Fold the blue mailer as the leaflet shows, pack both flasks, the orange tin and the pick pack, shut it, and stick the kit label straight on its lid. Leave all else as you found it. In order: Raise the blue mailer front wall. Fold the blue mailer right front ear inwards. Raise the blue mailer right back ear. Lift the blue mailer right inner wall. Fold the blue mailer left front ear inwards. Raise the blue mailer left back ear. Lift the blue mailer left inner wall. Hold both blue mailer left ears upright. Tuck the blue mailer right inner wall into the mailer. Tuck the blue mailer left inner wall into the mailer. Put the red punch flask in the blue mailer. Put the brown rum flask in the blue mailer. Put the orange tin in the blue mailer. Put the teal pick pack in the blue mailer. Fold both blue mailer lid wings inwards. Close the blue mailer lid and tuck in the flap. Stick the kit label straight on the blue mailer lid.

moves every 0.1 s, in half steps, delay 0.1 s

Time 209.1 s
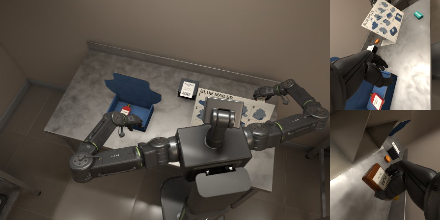C560 R649835459496598518401493514051t513508605i517572605m503572605r490572602l477568592e673761385 L462815400500600500413500450030t513482605i517440606m503440605r489439602l477437592e423745323

hold
B500500497
B500500488
B499501474
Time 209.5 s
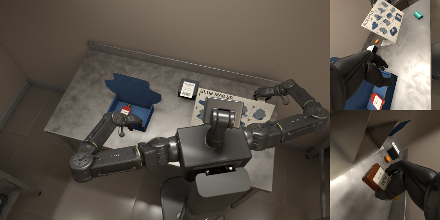C560 R650835458496598518401493516051t512508605i518572605m504572605r489572602l477568592e674761383 L463815401500600500413500451030t513482605i517440606m503440605r489439602l477437592e423745325

B498501460
B498501448
B498501438
B498502431
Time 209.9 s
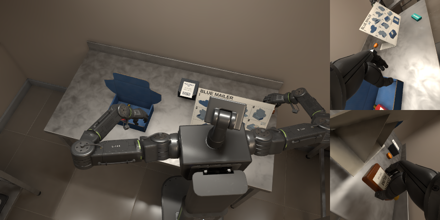C560 R666835442498598518405493529051t512508605i518572605m504572605r489572602l477568592e679761364 L473815412500600500407500464030t513482605i517440606m503440605r489439602l477437592e423745342

B498502425
B498502422
B498502422
B497502425
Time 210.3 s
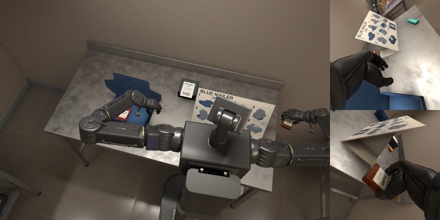C560 R686835413502598518413493550051t512508605i518572605m504572605r489572602l477568592e682761334 L491815426500600500401500485030t513482605i517440606m503440605r489439602l477437592e427745370

B497502431
B498501439
B499501449
B499501461
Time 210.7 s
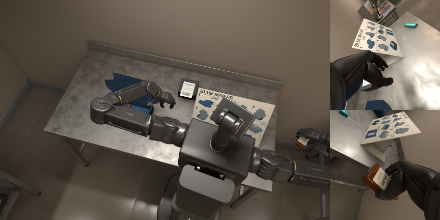C560 R698835386506598518424493564051t512508605i518572605m504572605r489572602l477568592e679761310 L508815435500600500400500503030t513482605i517440606m503440605r489439602l477437592e435745391

B499501474
B500500488
hold
hold
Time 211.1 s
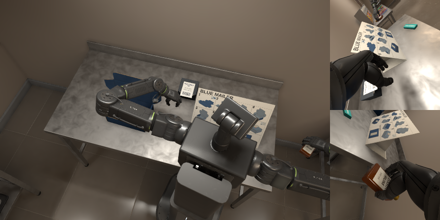C560 R700835379507598517427493568051t512508605i518572605m504572605r489572602l477568592e678761304 L513815436500600500400500508030t513482605i517440606m503440605r489439602l477437592e437745396

hold
hold
hold
R478492490500504500500 L511498517t500505500i500495500m500495500r500496500l500495500
R454486481500508500500t501523496i500487499m500493499r500497500 L527496537t500510500i500489500m500490500r500490500l500490500
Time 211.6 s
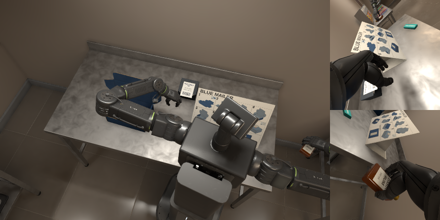C560 R700835379507598517427493568051t512508605i518572605m504572605r489572602l477568592e678761303 L513815437500600500400500508030t513482605i517440606m503439605r489438602l477437592e438746397

R422480467500512500500 L544496565t500515500i500485500m500485500r500487500l501489500
R402474460500514500500 L557494583t500517500i500483500m500483500r500484500l501488498
R389470453500516500500 L566494594t500515500i500486500m500486500r500487499l500490497
R384468449502518501500 L571492598r500491499l499492496
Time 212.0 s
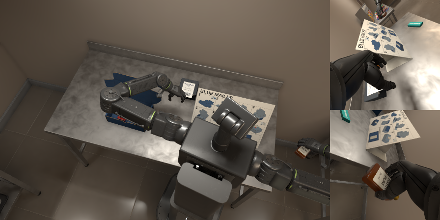C560 R688832374508598516432494573050t513508605i518572605m504572605r489572602l477568592e673754291 L521814448500600500400500508066t513500605i517421606m503421605r489422603l477422591e443756409

R384468449502518501500 L571492598r500495500
R386470452501516503500 L572492599
R400474459501514503500 L571492596502502501500
R419478466501512503500 L572492599e591540576
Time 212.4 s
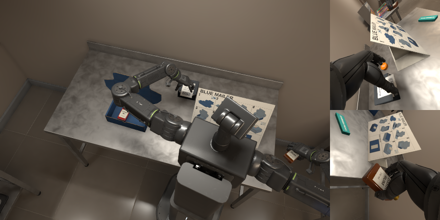C560 R668827366511598516440494580050t513508605i518572605m504572605r489572602l477568592e665745279 L533813465500600499400500508078t513506605i517415606m503416605r489415602l477419589e455767424

R450486480 L572492599e597528572
L572494599
L577498592
R499500497 L582510583
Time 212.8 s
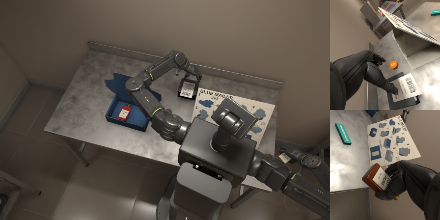C560 R660824363511598516444493582050t513508605i518572605m504572605r489572602l477568592e663742277 L545812482500600499400500509078t513506605i517415606m503416605r489415602l477418589e473771436

L588530558503500499500
L590550528503502499500
L584568492
L578578467504502499500
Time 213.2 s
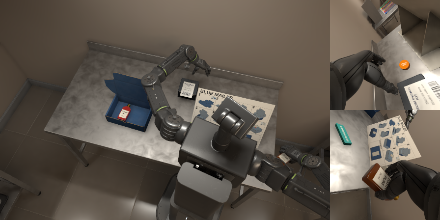C560 R660825362510598516443493582050t513508605i518572605m504572605r489572602l477568592e663742277 L560818492500600499400500510078t513506605i517415606m503416605r489415602l477418589e489776442

L570584449e531536496
L563586444503502499500
L553574449
L543560458500502500500
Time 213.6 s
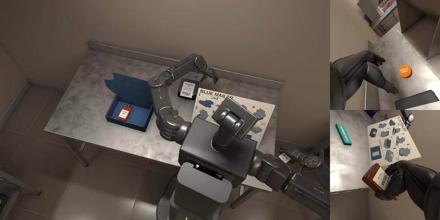C560 R660825362510598516443493582050t513508605i518572605m504572605r489572602l477568592e663742277 L572832484500600500401500511078t513506605i517415606m503416605r489415602l477418589e494782441

L527534474l500498499
hold
hold
hold
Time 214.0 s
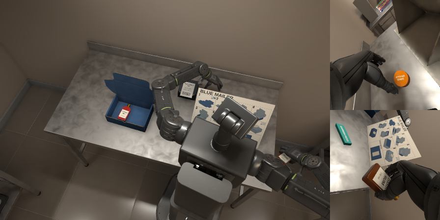C560 R661825362510598516443493582050t513508605i518572605m504572605r489572602l477568592e663742277 L577838480500600500401500512078t513506605i517415606m503416605r489415602l477417588e496784441

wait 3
R499498497 L496498501
hold
R497498497
hold
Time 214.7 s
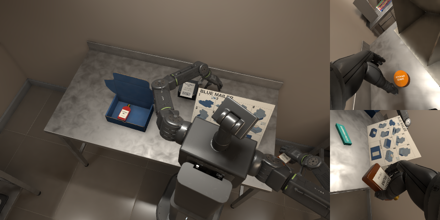C560 R661825362510598516443493582050t513508605i518572605m504572605r489572602l477568592e663742277 L577838480500600500401500512078t513506605i517415606m503416605r489415602l477417588e496784441

hold
L498516499
L498536499
L500560500
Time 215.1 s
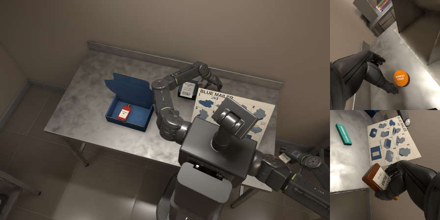C560 R660825362510598516443493582050t513508605i518572605m504572605r489572602l477568592e663742276 L577840480500600500401500512078t513506605i517415606m503416605r489415602l477417588e497785440

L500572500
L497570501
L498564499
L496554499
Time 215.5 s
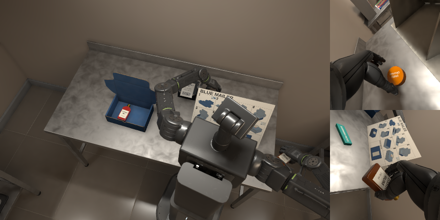C560 R660825362510598516443493582050t513508605i518572605m504572605r489572602l477568592e663742277 L577852481500600500401500512078t513506605i517415606m503416605r489415602l477417588e501791438

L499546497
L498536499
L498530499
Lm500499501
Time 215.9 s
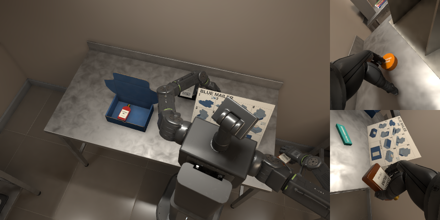C560 R660825362510598516443492582050t513508605i518572605m504572605r489572602l477568592e663742277 L577857481502600500401502511078t513506605i517415606m503416604r489415602l477417588e503793437

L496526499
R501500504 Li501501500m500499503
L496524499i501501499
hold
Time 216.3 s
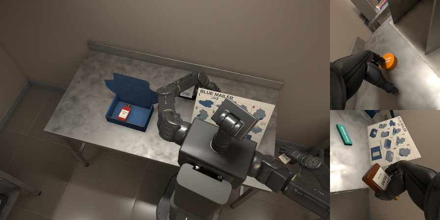C560 R660825362510598516443492582050t513508605i518572605m504572605r489572602l477568592e663742277 L577858481504600501401504511078t513506605i518415605m504416603r489415602l477417588e503794437

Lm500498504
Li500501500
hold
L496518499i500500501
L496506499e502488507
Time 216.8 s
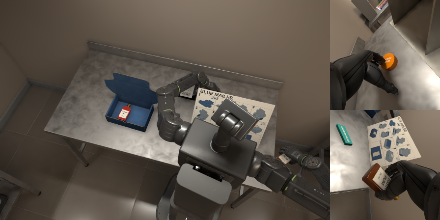C560 R660825361510598516443492582050t513508605i518572605m504572605r489572602l477568592e663742277 L577857481504600501401504511078t513506605i518416605m504416604r489415602l477417588e503794437

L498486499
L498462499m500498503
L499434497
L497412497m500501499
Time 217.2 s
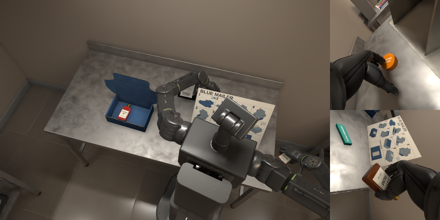C560 R661825362510598516443493582050t513508605i518572605m504572605r489572602l477568592e663742277 L577854481501600500401501511079t513506605i518416605m503414608r489415602l477417588e501790438

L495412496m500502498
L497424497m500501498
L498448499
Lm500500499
